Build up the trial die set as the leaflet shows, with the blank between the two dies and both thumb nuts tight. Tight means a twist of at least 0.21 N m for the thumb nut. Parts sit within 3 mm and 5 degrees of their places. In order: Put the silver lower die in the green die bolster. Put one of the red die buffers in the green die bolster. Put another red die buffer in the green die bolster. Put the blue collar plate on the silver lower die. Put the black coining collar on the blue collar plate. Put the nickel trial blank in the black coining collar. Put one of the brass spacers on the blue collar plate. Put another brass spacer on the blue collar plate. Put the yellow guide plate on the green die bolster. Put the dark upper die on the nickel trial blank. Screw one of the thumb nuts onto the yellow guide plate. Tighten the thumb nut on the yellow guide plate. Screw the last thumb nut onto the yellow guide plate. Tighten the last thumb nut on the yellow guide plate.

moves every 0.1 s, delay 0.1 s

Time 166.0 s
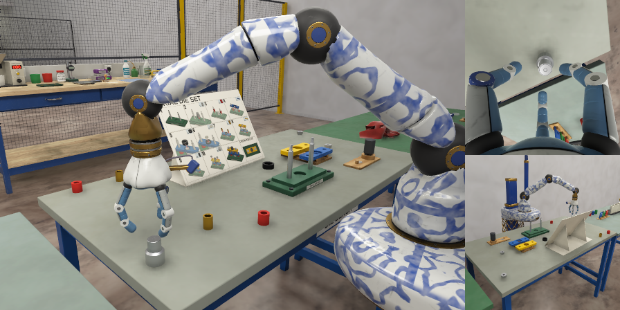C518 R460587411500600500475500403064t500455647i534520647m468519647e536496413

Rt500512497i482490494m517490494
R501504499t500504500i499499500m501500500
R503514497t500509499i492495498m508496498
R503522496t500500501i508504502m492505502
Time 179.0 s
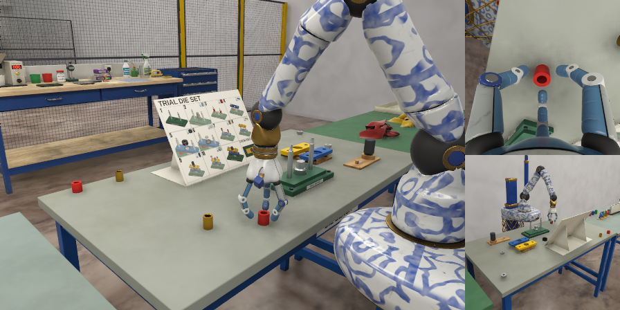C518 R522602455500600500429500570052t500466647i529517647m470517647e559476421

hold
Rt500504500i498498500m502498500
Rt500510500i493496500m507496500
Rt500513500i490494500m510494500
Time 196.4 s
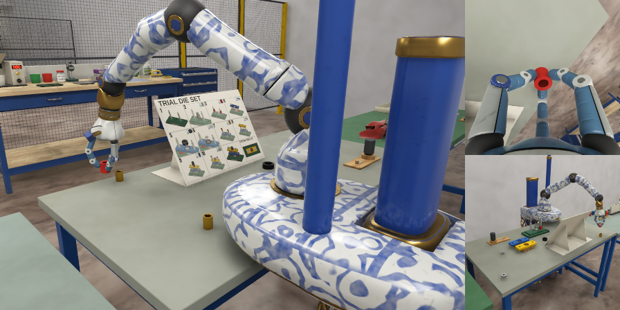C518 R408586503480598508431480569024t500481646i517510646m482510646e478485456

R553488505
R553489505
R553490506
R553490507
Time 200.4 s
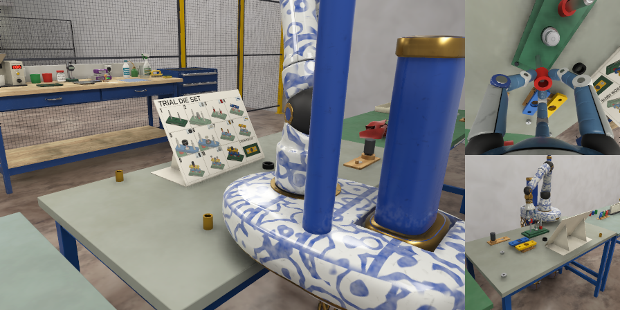C518 R570574540489599504429489570024t500481646i517509646m482510646e539464484

R499525500
R499533500i484493493m516492492
R499536500e502516521
R500534500e502516520
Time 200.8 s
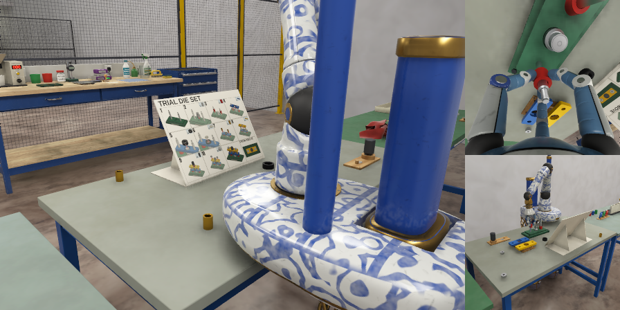C518 R570586540489599504429490570024t500480646i517509646m482510646e540468490

R500524500
R499514500
R499506500
hold
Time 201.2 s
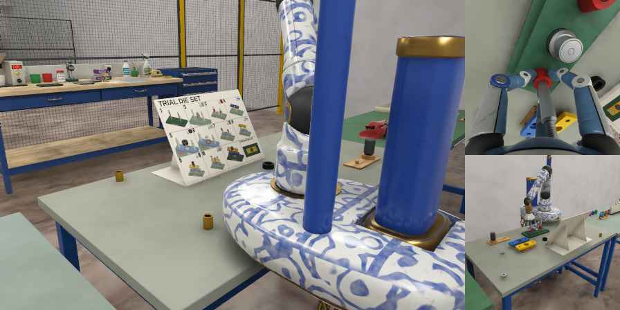C518 R570596540489599504429490570024t500480646i516509646m482510646e541473496

hold
Rt500510496i489494495m513495495
Rt500503499i496498499m504498499
Rt500499500i501500500m499500500
Rt500499500i501501500m499501500
Rt500499499i501501499m499501499
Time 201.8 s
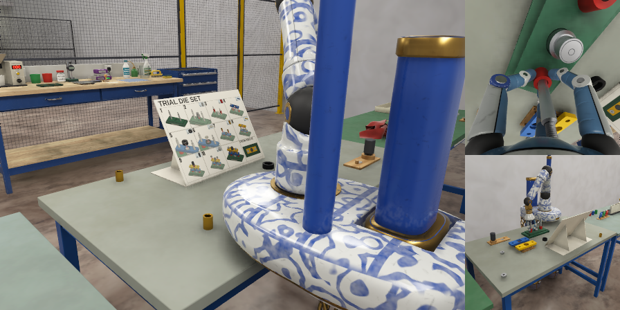C518 R570596540489599504429489570026t500479646i517510647m480510646e541473496

R500500500t500498500i502502500m499501500
Rt500495500i506504500m495503500
Rt500491500i508505500m493505500
Rt500493500i507504500m495504500
hold
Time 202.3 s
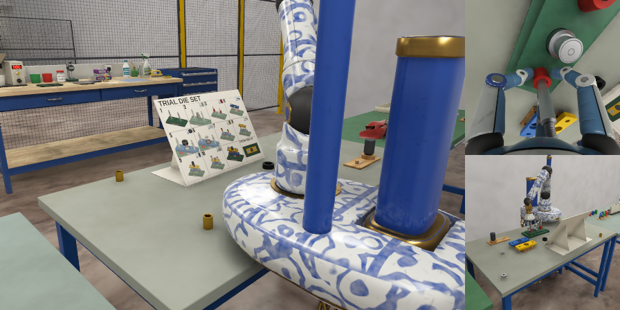C518 R570596540489599504429489570037t500473646i522513647m476513646e541473496

hold
hold
R500488500
R500475500t500497500i503502500m497502500
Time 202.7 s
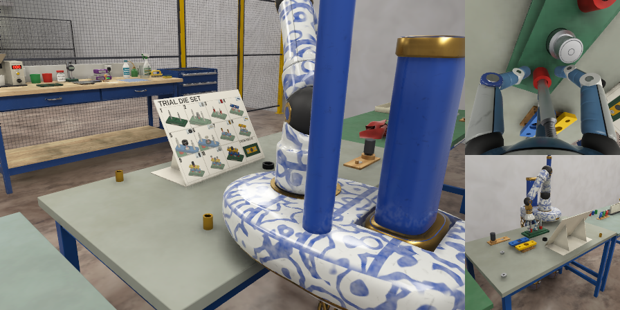C518 R570595540489599504429490570045t500469646i527515647m474515646e541473496

R500463500t500491500i508504500m492505500
R500455500t500486500i512507500m488508500
R500450501t500483500i515509500m485509500
R502455504t500486500i513508500m487507500
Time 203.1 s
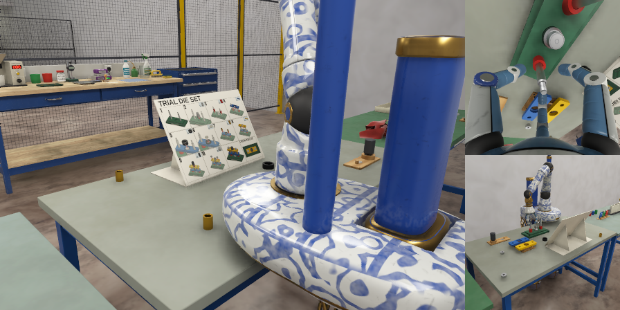C518 R570578540489599505429489570065t500459646i535520647m465520646e539466487

R507476521499500499500
R511500539498500498500e497522531
R512515547498500498500t500499500e499532541
R513520546499500497500m499501500
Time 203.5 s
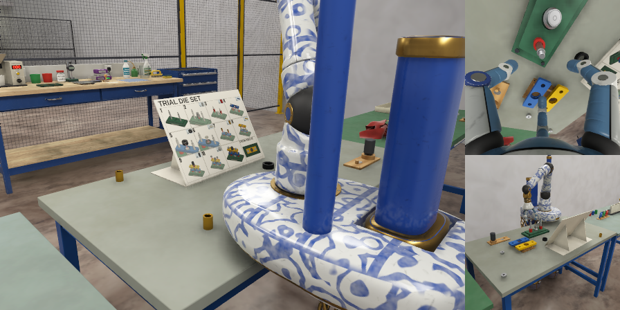C518 R573570551491600502429492570088t500448646i545526647m455526646e539467489

R513521544500500497500
R512523545501499497500
R512525544501499497500
R512526543500500497500
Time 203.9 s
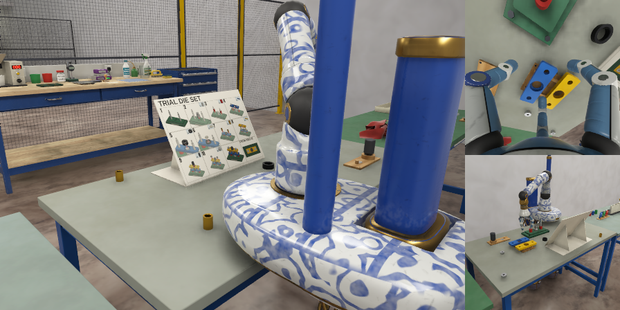C518 R579579571495600501428496569089t500447646i545526647m455526646e542483505

R513526542500500497500
R512527539501500497500
R508525528
R505520517501500499500
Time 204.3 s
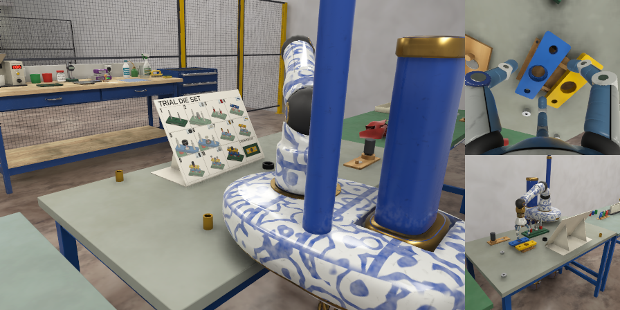C518 R584592589500600499428500569089t500447646i545526647m454526646e551509518

R502511508
hold
R500501500
hold
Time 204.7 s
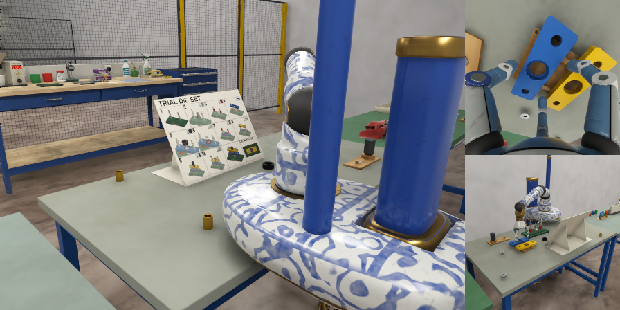C518 R584595591500600499428500569089t500447646i545526647m454526646e552512519

hold
hold
R500502501502500502500
R500504502504500504500
R501509501504500504500
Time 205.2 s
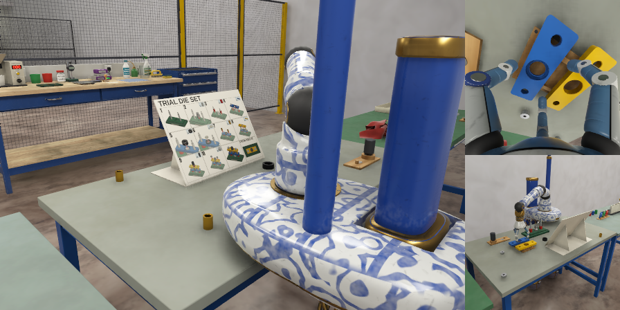C518 R585596591498600502428498569089t500447646i545526647m454526646e553512519

R501513501504500504500
R500513501503500503500
R500510500t500503500i498499500m503498500
R500506500500500499500t500509500i493496500m508496500
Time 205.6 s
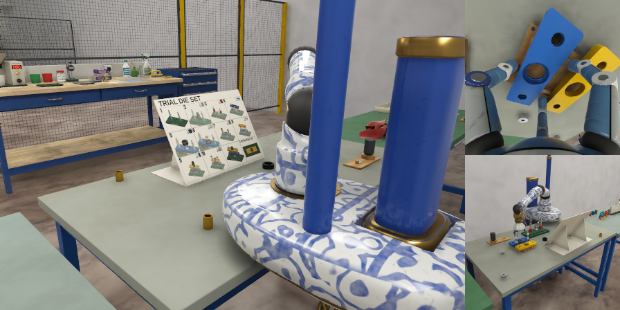C518 R585600592493600506428491569089t500447646i545526647m454526646e555512519

R500503500498500498500t500512500i490494500m511494500
R499501500498500498500t500512500i490494500m510494500
R499501501498500498500t500498500i490494500
R499501501498500497500i490493500m498500500
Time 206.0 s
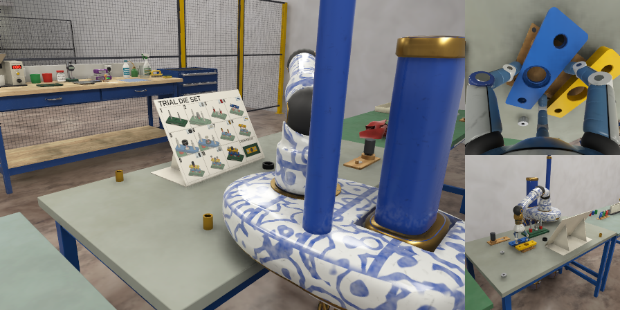C518 R585602592495600504428494569074t500454647i538523647m463523646e554514519

R499502501497500497500i489493499
R500504500497500497500i489493500
R501505500497500496500i489493500
R502505501497500495500i489493500
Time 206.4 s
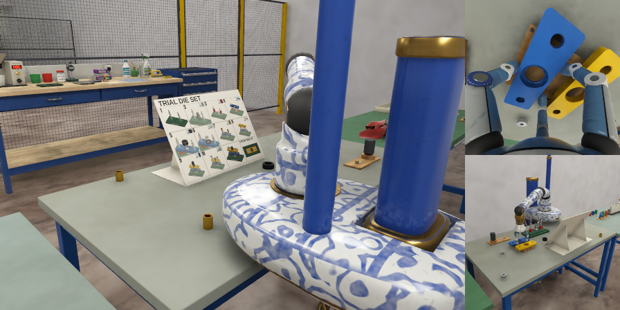C518 R584602592499600500428499569072t500450647i533520647m462522646e553517520

R502507501497500495500t500501500i488492499
R502507500498500497500t500504500i495496498m505497500
Rt500514498i489491494m514490498
Rt500524496i481486489m523484494
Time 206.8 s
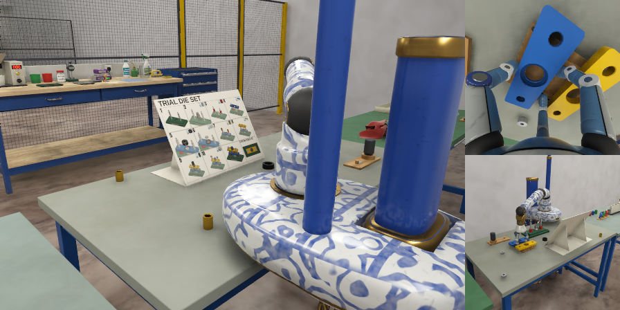C518 R584602592504600498428504569067t500449647i526518648m463523645e553519521

Rt500525494i478483487m526481491
Rt500528493i479481488m520484493
Rt500529493i485480491m511484495
R501501499t500526494i488479491m506484496
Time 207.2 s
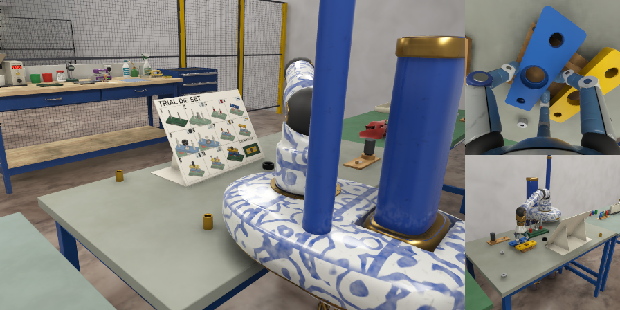C518 R584603592504600497428505569050t500452646i516518643m479519643e553520521

R501493499i491478492m505483496
R501482498i492477492
R499466496
R496451492i486483490m515487492e487469494
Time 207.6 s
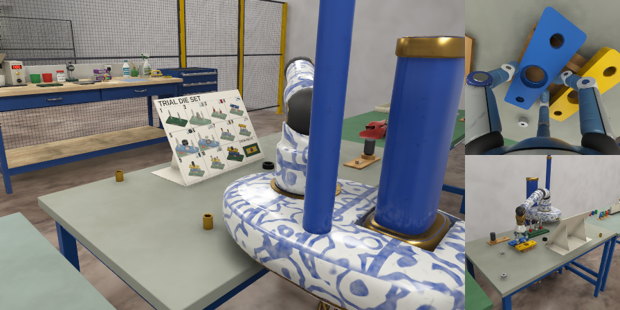C518 R585598592504600497428505569050t500451646i515517644m478517644e552515520

R492448484e481459490
R487452476
R484459467i488482490m509487495
R482465461
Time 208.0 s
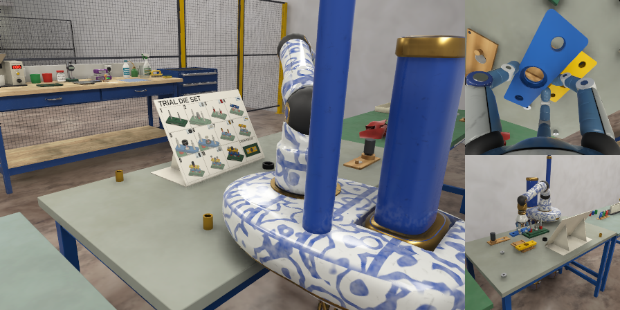C518 R581581586503600497428504569046t500451646i511518643m484517642e545500515

R480472457i491481492m506487496
R479476455
R478480454i492480492m506487495
R478483453498501499500e481469464
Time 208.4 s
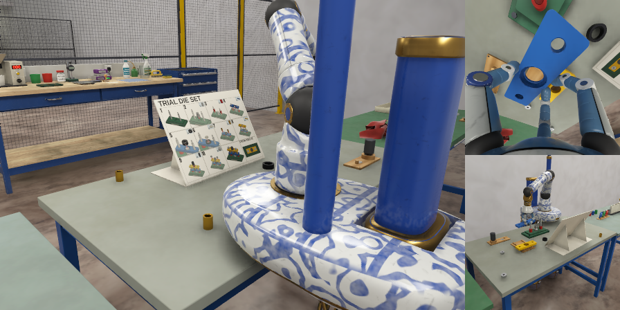C518 R573569568503600498428504569045t500451646i510518642m484517643e534479501

R477485453e483471462
R477488452t500528494i493479492m505486495
R478494452
R480500455
